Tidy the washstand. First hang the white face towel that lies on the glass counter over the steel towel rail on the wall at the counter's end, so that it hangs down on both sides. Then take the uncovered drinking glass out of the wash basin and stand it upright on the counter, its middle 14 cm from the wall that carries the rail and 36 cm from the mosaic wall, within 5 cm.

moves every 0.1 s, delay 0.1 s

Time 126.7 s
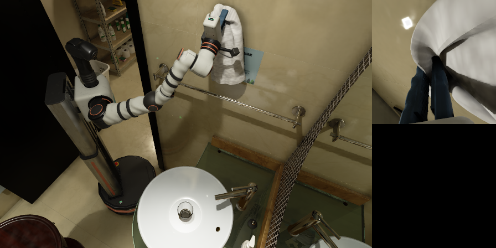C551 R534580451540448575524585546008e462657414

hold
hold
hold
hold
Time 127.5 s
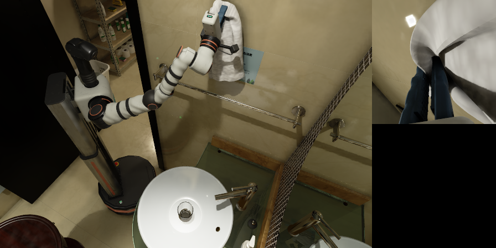C551 R533579451539447575525585547008e462656414

hold
hold
hold
hold
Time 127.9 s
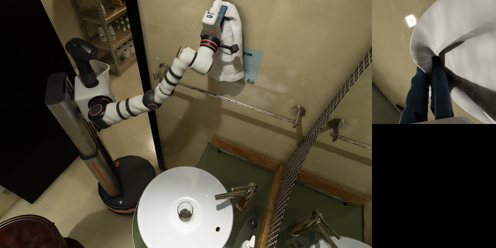C551 R533579451539447575525585547008e462656414

hold
hold
hold
hold
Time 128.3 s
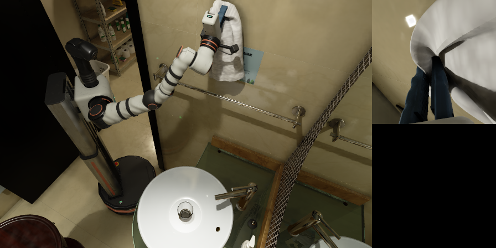C551 R533579451540447575525585547008e462656414

hold
hold
hold
hold
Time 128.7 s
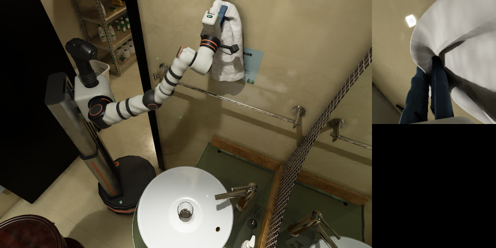C551 R533579451540447575525585547008e462656414

hold
hold
hold
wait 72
R496501503498501501500
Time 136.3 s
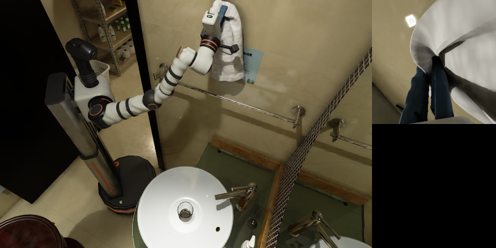C551 R533579451540447575525585547008e462656414

R494502505495503504500
R492503506492504505500
R491504507489505506500
R490505508488505507500
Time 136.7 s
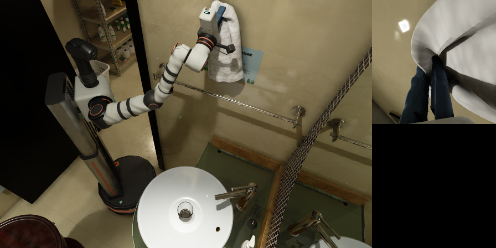C551 R531581452547459578520591536008e462657416

R491506507488506508500
R492506507488506508500
R492506507488506508500
R491506506488506508500
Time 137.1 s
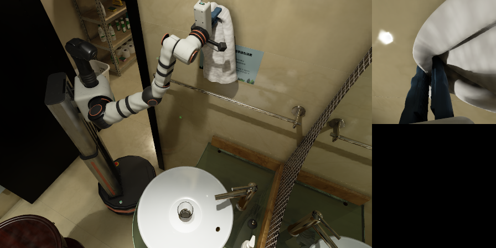C551 R528584454558478578511598518008e460653420

R491505506488505507500
R492504505490504506500
R494503504493503504500
hold
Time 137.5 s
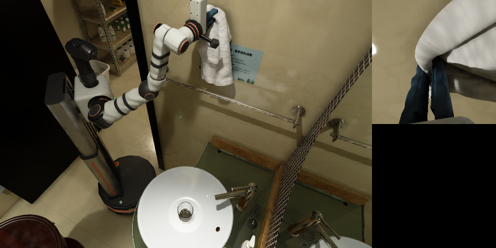C551 R525585455564494576503600505008e458648422

hold
R499500503
hold
hold
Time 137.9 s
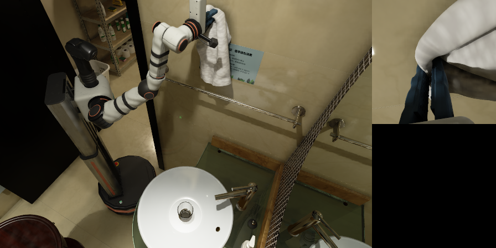C551 R525586455564495576503600504008e457648422

hold
hold
hold
hold
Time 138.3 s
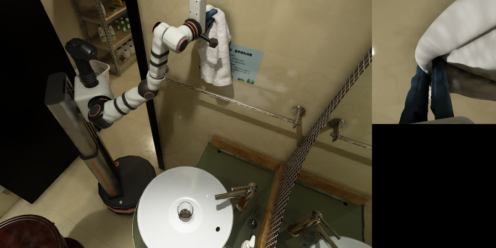C551 R525586455564495576503600504008e457648422

hold
hold
hold
R498500502
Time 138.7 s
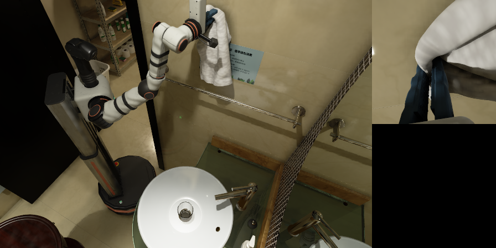C551 R525586455564495576503600504008e457648422

hold
hold
hold
hold
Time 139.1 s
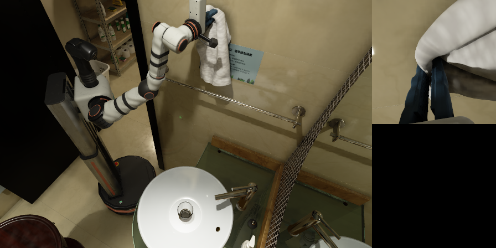C551 R525586455564495576503600504008e457648422

hold
hold
hold
hold
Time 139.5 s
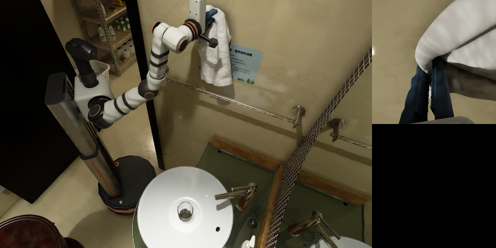C551 R525586455564495576503600504008e457648422

hold
hold
hold
hold
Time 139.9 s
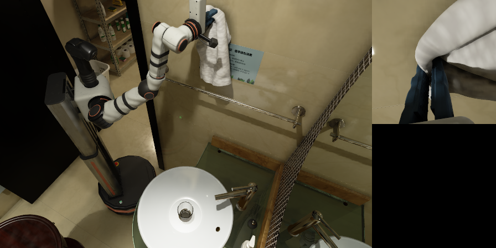C551 R525586455564495576503600504008e457648422

hold
hold
hold
hold
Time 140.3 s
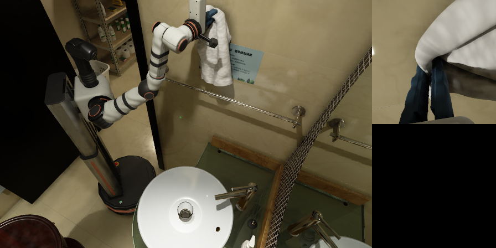C551 R525586455564495576503600504008e458648422

hold
hold
hold
hold
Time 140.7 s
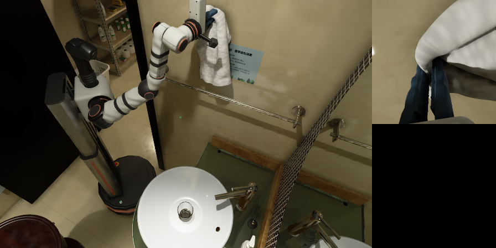C551 R525586455564495576503600504008e457648422

hold
hold
hold
hold
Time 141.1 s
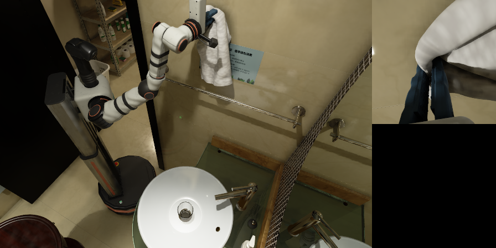C551 R525586455564495576503600504008e457648422

hold
hold
hold
hold
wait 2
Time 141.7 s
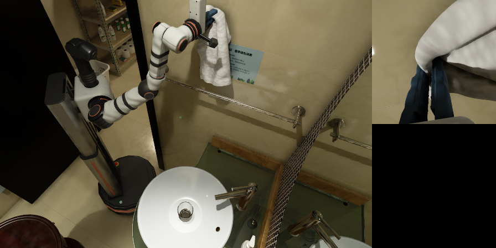C551 R525586455564495576503600504008e457648422

hold
hold
hold
hold
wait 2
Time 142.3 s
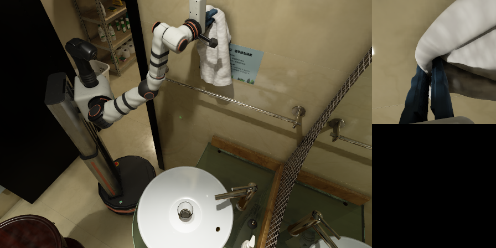C551 R525586455564495576503600504008e457648422

hold
hold
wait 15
R498499503500498500500
R498499503501495499500
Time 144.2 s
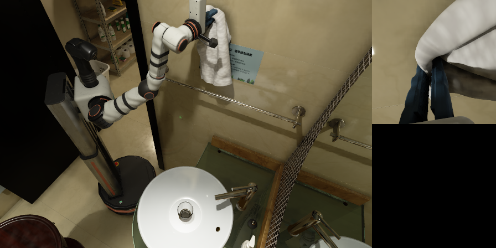C551 R525586455563494577503600505008e457648422

R498499503503493498500
R499500503504491497500
R498500503504490497500
R498499503504491497500
